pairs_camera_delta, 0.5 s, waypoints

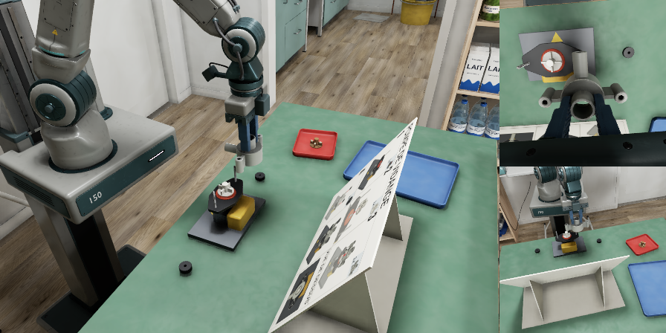R -1 -56 882, 5 81 59, 42 -55 72, 28. Camera 674, -4 -81 -59

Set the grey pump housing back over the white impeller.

position x=-57 y=+30 z=-20 rotation rx=-0.1 ry=-0.1 rz=+0.2 grip=-28
